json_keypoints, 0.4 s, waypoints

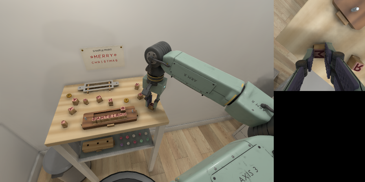R 599 -159 43, 0 0 -100, 69 72 0, 21. Base. Camera 237 -16 477, 72 -14 -68, -19 -98 0
{"arm": {"points": [598.9, -158.1, 162.9, 584.4, -173.5, 43.0, 613.0, -143.6, 42.8]}, "base": [0.0, 0.0, 0.000]}

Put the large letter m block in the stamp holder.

{"arm": {"points": [598.1, -147.7, 193.0, 584.8, -160.9, 72.9, 611.6, -133.2, 73.1]}, "base": [-0.1, -0.2, 0.000]}
